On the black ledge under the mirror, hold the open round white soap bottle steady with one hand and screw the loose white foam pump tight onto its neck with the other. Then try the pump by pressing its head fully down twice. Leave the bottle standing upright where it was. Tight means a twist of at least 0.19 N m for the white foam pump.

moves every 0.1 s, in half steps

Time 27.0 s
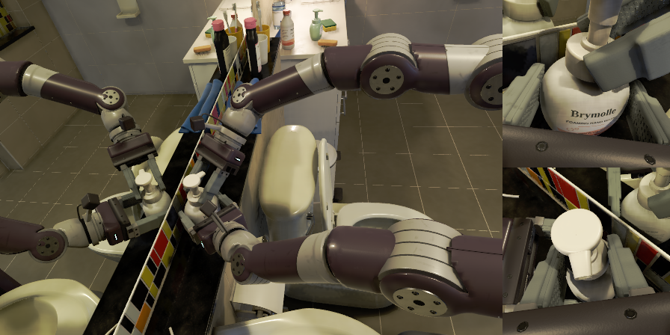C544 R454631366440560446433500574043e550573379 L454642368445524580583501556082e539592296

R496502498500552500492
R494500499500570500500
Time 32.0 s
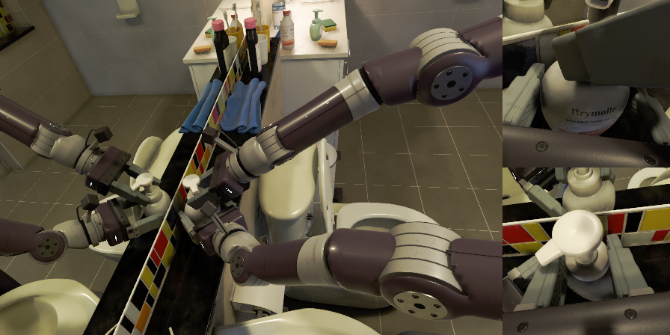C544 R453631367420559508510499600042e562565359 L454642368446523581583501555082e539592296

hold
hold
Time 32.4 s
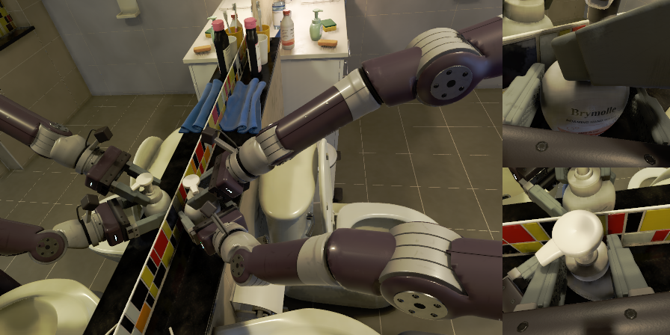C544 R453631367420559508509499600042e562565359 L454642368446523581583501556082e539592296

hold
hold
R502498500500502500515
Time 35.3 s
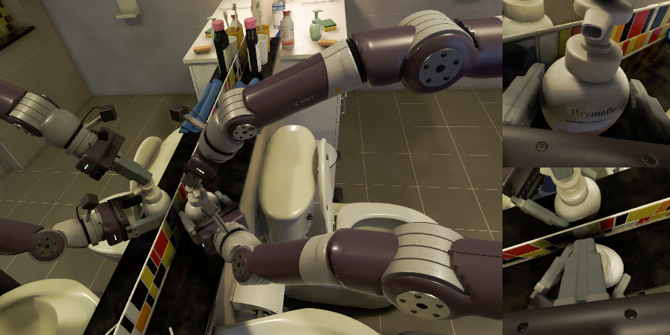C544 R452619367440578519530500595000e554557356 L454642368445524580583501556082e539593296

R496478500
R498474500
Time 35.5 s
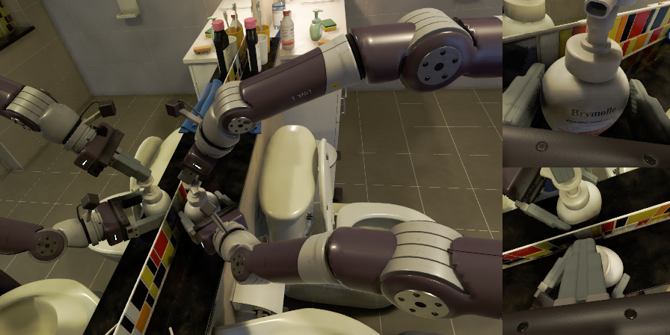C544 R452616367441579518530500595000e553556356 L454642368445524580583500556082e539592296

R498480500
hold
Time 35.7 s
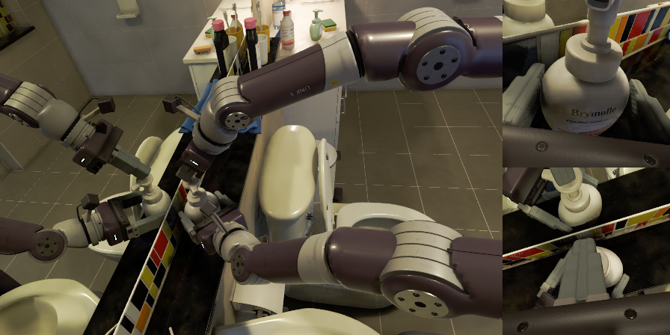C544 R451615367441579518530500595000e553556356 L454642368445524580583500556082e539592296

R504512500
R508532499
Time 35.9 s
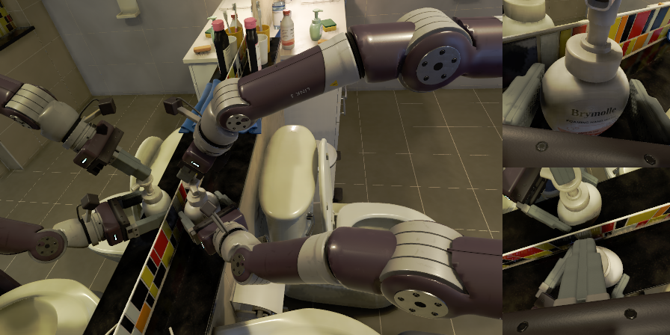C544 R452616367441579518530500595000e553556356 L454642368445524580583501556082e539592296

R508538499
R508540499
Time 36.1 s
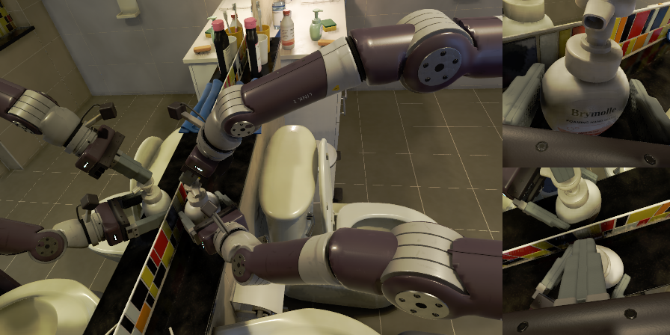C544 R452619367440578519530500595000e553556356 L454642368445523580583501556082e539593296

R508536499
R508532499
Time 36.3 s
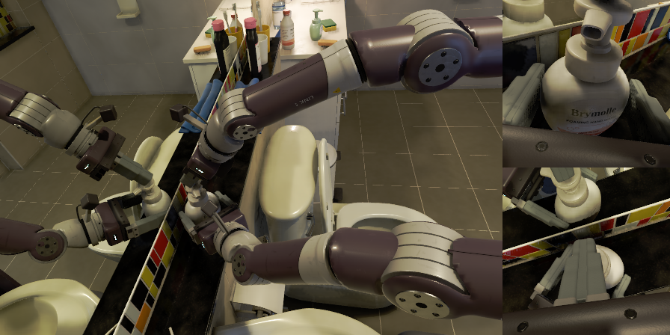C544 R452619368439577519530501595000e554557356 L454642368445523580583502556082e539593296

R508532499
R506532499
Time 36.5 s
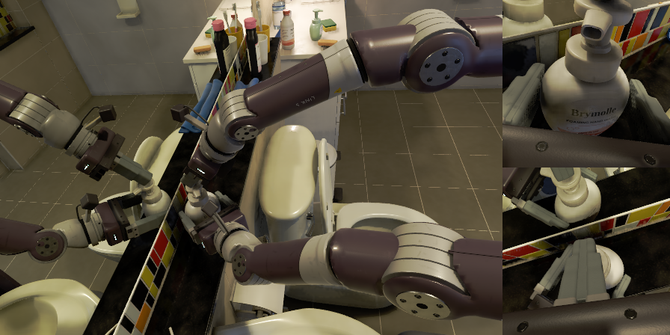C544 R452619368439577519530501595000e554557356 L454642368445523580583502556082e539593296

hold
hold
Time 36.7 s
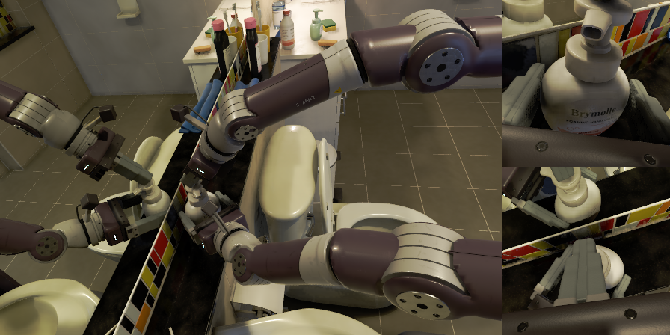C544 R452619368439577519530501595000e554557356 L454642368445523580583502556082e539593296

R506514499
R508492499499500494514 L502500500502500496514
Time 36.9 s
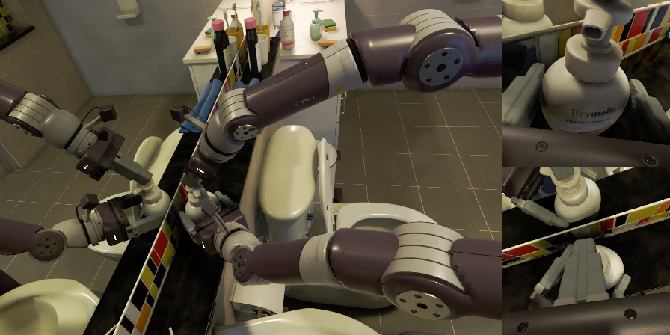C544 R452619368440578519530500595000e554557356 L454642368445523580583502556082e539593296

R512462503499500494507
R523442508500500496517
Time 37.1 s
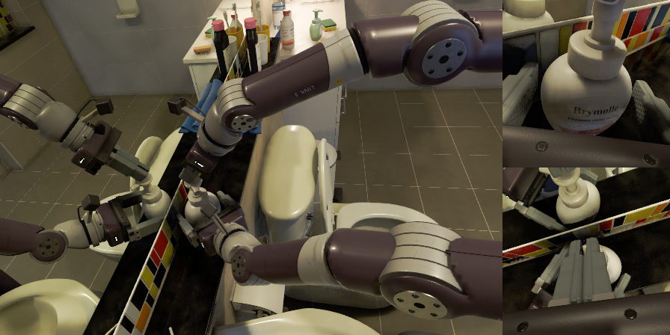C544 R453615368441579519530500595004e555554356 L453643368445524580583501556094e539593296

R547444521500500496500 L504492500
R572456530500500496535 L508490495
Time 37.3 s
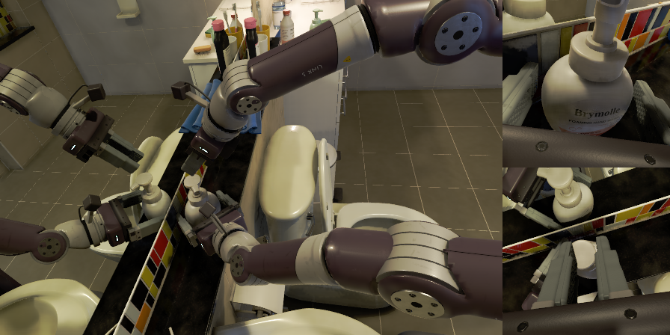C544 R458609370442579518530500595037e558547357 L453642368446524580583500556094e539592296

R585472537498500496500 L516486482498500498500
R583482537497500494513 L525484467493500495500
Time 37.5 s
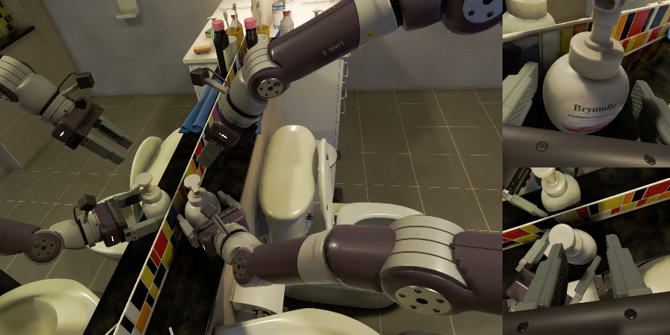C544 R467607374442580517530501595053e565538359 L455641365446525580583500556094e539589295

R574488534 L537476450489500493500
R561492527500500496506 L545472437487500491500
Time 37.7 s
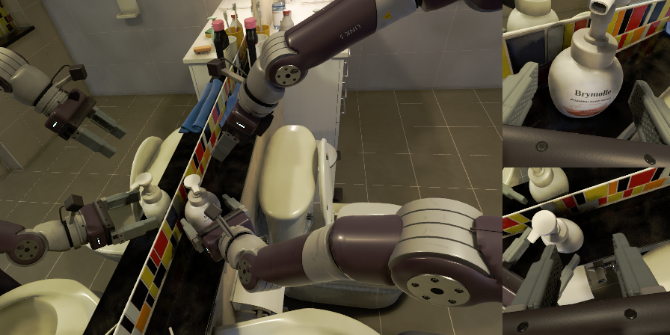C544 R475606378444581517530500595060e570533360 L459639360446530579582500557094e539579294

R549494521500500496500 L551464430487500489500
R536494514 L549462432485500490500
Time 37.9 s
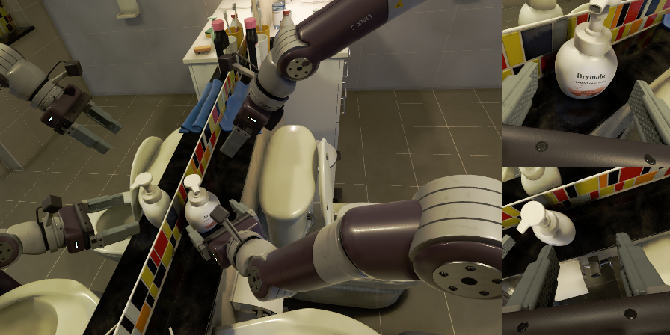C544 R479605380444581517530500595060e573529362 L464635352447536577582500557094e541568290

R521496508 L543464439485502490500
R508498503500502498500 L537470450487502489500
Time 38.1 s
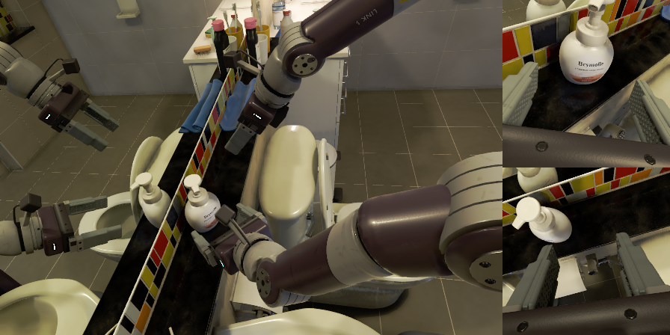C544 R481605380445582517530500595060e575527362 L469631346448541575582500557094e543558287

L526478463489502491500
L519484474491502495500
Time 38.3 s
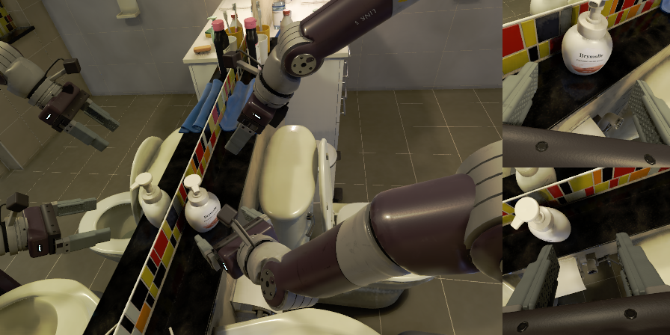C544 R481605381445582517531500595060e574527362 L471629342450545573582500557094e545552285

L513490487
hold
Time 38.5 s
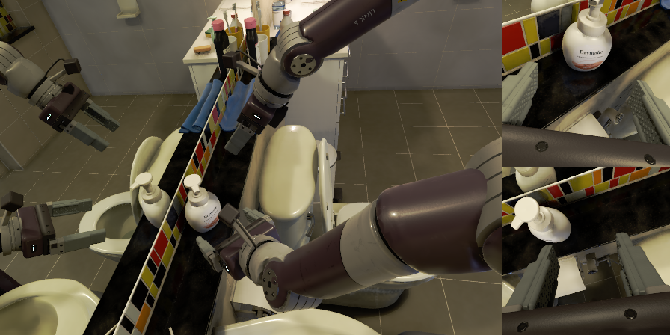C544 R481605381445582517531500595060e574527362 L472628341450546573583500556094e546550284

hold
hold
L502498498
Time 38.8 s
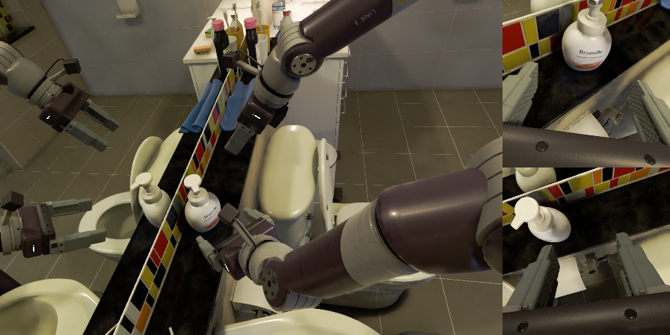C544 R481605381445582517531500595060e574527362 L472628341450547573583500556094e546550284

hold
hold
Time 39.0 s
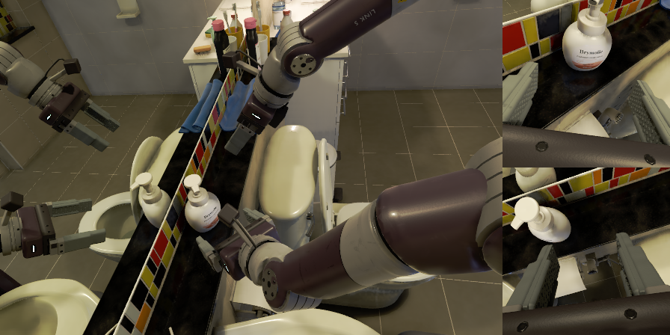C544 R481605381445582517531500595060e574527362 L472628341450547573583500556094e546550284

hold
hold
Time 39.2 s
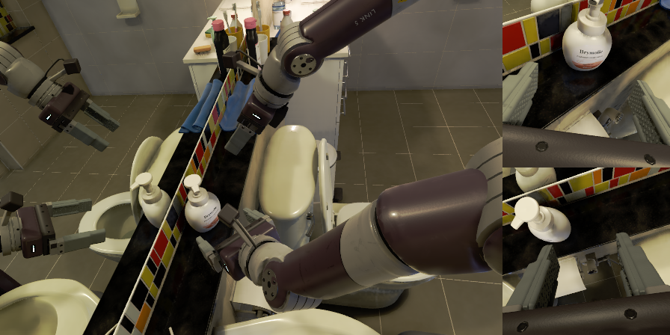C544 R481605381445582517531500595060e574527362 L472628341450547573583500556094e546550284

hold
hold
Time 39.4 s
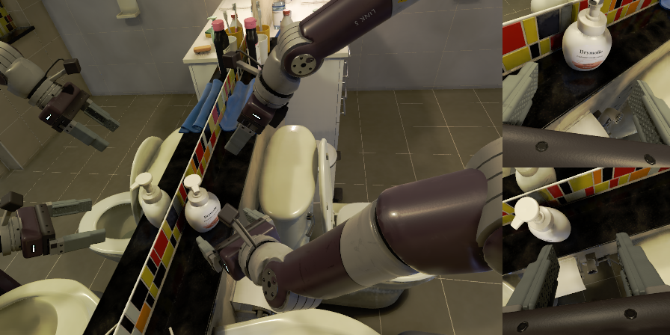C544 R481605381445582517531500595060e574527362 L472628341450547573583500556094e546550284

hold
hold
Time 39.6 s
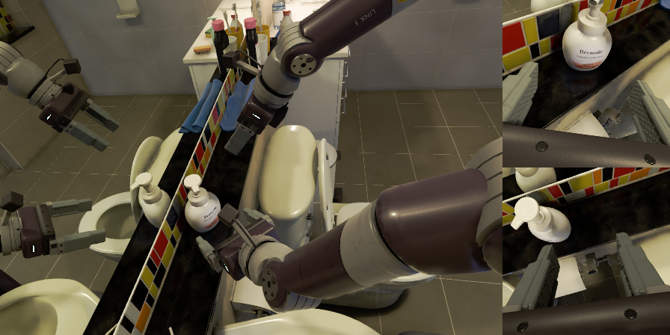C544 R481605381445582517531500595060e574527362 L472628341450547573583500556094e546550284

done
